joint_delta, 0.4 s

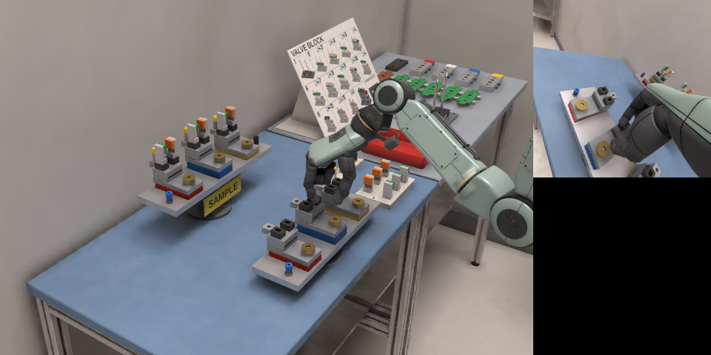R joints 28 1 117 26 -91 -39, 517 -112 1018, 1 1 -100, 95 31 1, 15, tips 20 32 148, 20 81 150, 8 52 86, -13 49 79. Torso joints 805. Base. Camera 228 1074 1763, 29 -82 -50, -94 -34 0

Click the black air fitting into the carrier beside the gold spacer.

R630557443498491491499t500500500i500500500m500500503r500500500 B500500500
